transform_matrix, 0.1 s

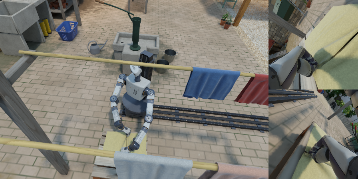R 534 236 275, 8 9 -99, -51 86 4, 0, tips 13 38 124, 22 47 124, 4 48 126, -13 47 122, -28 49 109. L 747 358 278, 18 5 -98, -51 86 -5, 0, tips 14 -33 123, 21 -44 124, 4 -42 123, -12 -47 121, -28 -49 109. Base. Camera 1311 827 2065, -57 -39 -72, -60 80 4
right matrix: -0.855 -0.513 0.078 0.534 -0.506 0.857 0.095 0.236 -0.116 0.041 -0.992 0.275; gripper: 0.000; thumb: 0.013 0.038 0.124; index: 0.022 0.047 0.124; middle: 0.004 0.048 0.126; ring: -0.013 0.047 0.122; little: -0.028 0.049 0.109
left matrix: -0.838 -0.514 0.183 0.747 -0.513 0.857 0.053 0.358 -0.185 -0.049 -0.982 0.278; gripper: 0.000; thumb: 0.014 -0.033 0.123; index: 0.021 -0.044 0.124; middle: 0.004 -0.042 0.123; ring: -0.012 -0.047 0.121; little: -0.028 -0.049 0.109
base: 0.000 0.000 0.000

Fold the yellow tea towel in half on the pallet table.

right matrix: -0.851 -0.514 0.105 0.533 -0.502 0.856 0.119 0.238 -0.151 0.049 -0.987 0.304; thumb: 0.021 0.078 0.101; index: 0.018 0.025 0.113; middle: 0.005 0.035 0.119; ring: -0.013 0.048 0.122
left matrix: -0.833 -0.513 0.208 0.746 -0.512 0.857 0.064 0.358 -0.211 -0.053 -0.976 0.302; thumb: 0.017 -0.050 0.116; index: 0.019 -0.035 0.119; middle: 0.005 -0.041 0.122
